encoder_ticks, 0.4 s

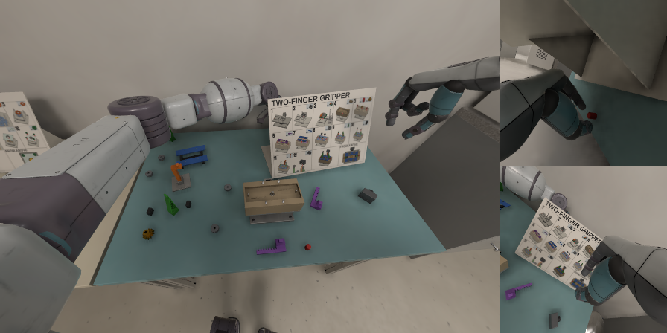R joints 127 77 -87 125 85 -66 25, 614 -297 300, 0 0 -100, 90 43 0, 16, tips 21 33 154, 23 84 155, 9 54 93. L joints 101 22 -87 65 110 -37 -82, 921 -70 37, 50 -16 -85, 16 98 -9, 16, tips 21 -32 153, 23 -83 155, 8 -54 93. Torso joints 457. Base. Head 11 51. Camera 203 14 559, 62 12 -77, 18 -98 0
3494,2923,1054,3470,3014,1296,2338,16,21,33,154,23,84,155,9,54,93,3196,2296,1054,2792,3297,1625,1115,16,21,-32,153,23,-83,155,8,-54,93,457,0,0,2048,2169,2625

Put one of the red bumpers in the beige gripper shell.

3494,2923,1054,3470,3014,1296,2338,16,21,33,154,23,83,155,9,54,92,3184,2293,1059,2786,3294,1628,1105,16,22,-32,153,23,-83,155,8,-54,94,457,0,0,2048,2169,2625
